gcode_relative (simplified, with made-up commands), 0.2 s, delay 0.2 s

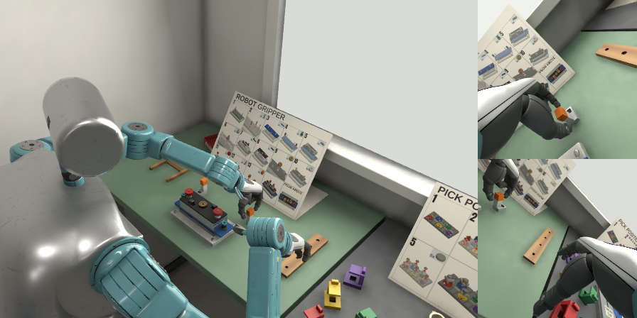R 488 -255 108, 0 0 -100, 100 0 0, 96, tips 15 -12 123, 21 106 124, 4 106 125. L 604 2 57, 0 0 -100, -100 -5 0, 24, tips 16 -19 124, 15 -73 125, 7 -44 74. Base. Camera -133 -734 970, 56 60 -57, 75 -67 3

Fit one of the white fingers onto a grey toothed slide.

T2 G91 G1 X0.5 Y-0.1 Z-1.4 A0.0 B0.0 C0.0 S14.2
T2 M100 (thumb) 0.1 -4.6 -1.0
T2 M100 (index) 1.1 7.5 -2.0
T2 M100 (middle) 0.0 0.0 -1.1
